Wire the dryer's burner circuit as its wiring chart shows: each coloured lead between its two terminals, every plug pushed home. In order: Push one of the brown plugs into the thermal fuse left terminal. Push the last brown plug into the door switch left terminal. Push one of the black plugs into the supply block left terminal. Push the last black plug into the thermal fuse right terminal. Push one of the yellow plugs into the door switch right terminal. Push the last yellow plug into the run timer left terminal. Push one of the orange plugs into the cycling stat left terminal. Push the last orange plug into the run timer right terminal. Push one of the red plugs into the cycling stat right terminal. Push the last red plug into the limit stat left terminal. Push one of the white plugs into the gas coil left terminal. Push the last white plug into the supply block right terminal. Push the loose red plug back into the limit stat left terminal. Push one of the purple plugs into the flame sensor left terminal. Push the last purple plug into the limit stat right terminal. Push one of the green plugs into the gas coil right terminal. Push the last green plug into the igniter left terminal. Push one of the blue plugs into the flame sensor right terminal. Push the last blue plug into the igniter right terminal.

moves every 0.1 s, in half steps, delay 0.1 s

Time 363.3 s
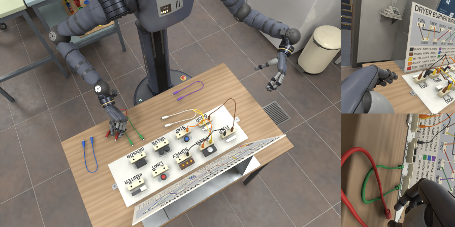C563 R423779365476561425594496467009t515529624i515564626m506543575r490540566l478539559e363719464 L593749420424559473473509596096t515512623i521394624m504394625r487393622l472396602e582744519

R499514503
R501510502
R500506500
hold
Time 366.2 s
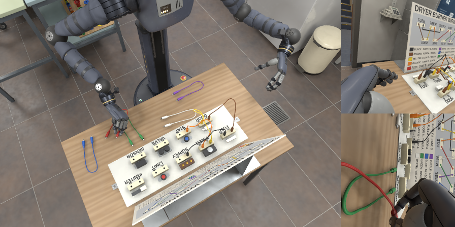C563 R427773366477571433591492460000t514537624i516559626m506544568r490541560l479540554e360713457 L593749420424559473473509596096t515512623i521394624m504394625r487393622l472396602e582744519

R521466501524512482500
R521466501524514482500
R522466500524514482500
R525466501524512480500
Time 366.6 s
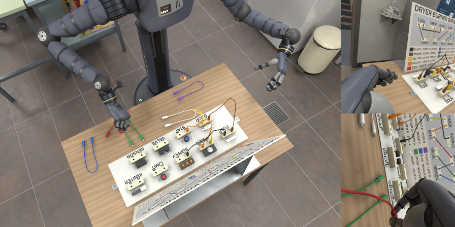C563 R432766367482584449586488450000t514537624i516559626m506544568r490541560l479540554e358704448 L593749420424559473473509596096t515512623i521394624m504394625r487393622l472396602e582744519

R525468501522512481500e500482471
R525468501523512483500e503494479
R527470500524512482500
R531476501524512482500
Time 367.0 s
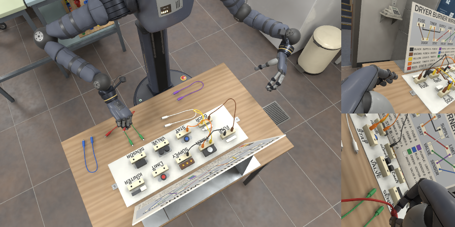C563 R439760368492595468578486439000t514537624i516559626m506544568r490541560l479540554e358701443 L593749420424559473473509596096t515512623i521394624m504394625r487393622l472396602e582744519

R539486503524514482500
R544490503524514482500
R545488501522512481500t500504499l500500501
R545490501522512481500
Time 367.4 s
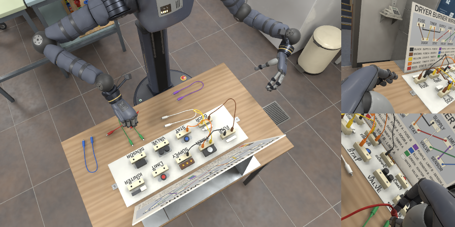C563 R447758369502599483571487431000t514536624i516559626m506544568r490541560l479540554e360699433 L593749419424559473473509596096t515512623i521394624m504394625r487393622l472396602e582744519

R545490501524512480500
R545488501524512482500
R544488503524512482500
R541488503524514480500e515482466
